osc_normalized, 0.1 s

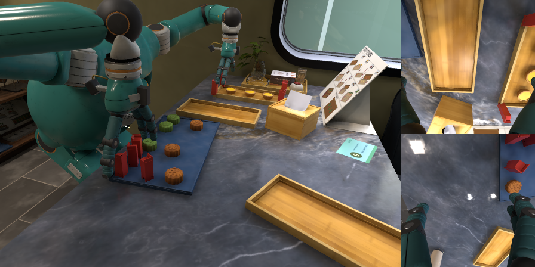R 382 -420 187, 0 0 -100, 0 100 0, 126, tips 0 -75 146, 12 74 147, -12 74 147. L 394 292 145, 0 0 -100, 1 100 0, 126, tips 0 101 126, 12 -100 130, -12 -100 130. Base. Camera 658 -827 472, -28 84 -46, 94 33 4

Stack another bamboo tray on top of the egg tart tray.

[0.000, 0.000, 0.000, 0.000, 0.000, 0.000, -1.00, 0.000, 0.000, 0.000, 0.000, 0.000, 0.000, 0.000, 0.000, 0.000, 0.000, 0.000, 0.000, 0.000, 0.000, 0.000, -1.00, 0.000, 0.000, 0.000, 0.000, 0.000, 0.000, 0.000, 0.000, 0.000, -0.010, -0.076, -0.001]
